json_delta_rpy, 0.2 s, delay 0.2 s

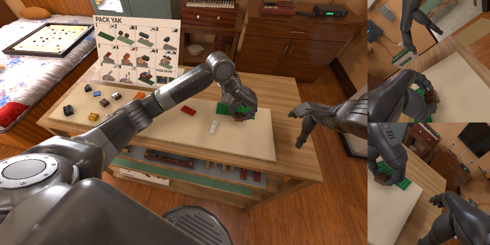R 501 -139 111, 0 0 -100, 97 24 0, 96, tips 15 -12 123, 21 106 124, 4 106 125, -13 107 122, -28 104 102. L 511 34 70, 0 1 -100, -37 93 1, 26, tips 15 -26 124, 24 -67 125, 6 -67 125, -10 -42 56, -22 -42 51. Base. Head 28 50. Camera 97 35 533, 51 30 -81, 47 -88 -4

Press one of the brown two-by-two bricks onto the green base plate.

{"right": {"position": {"x": 0.2, "y": 0.5, "z": 0.0}}, "left": {"position": {"x": 18.0, "y": 22.6, "z": -6.1}, "rotation": {"roll": 0.0, "pitch": 0.1, "yaw": -2.6}, "grip": 0.11}}
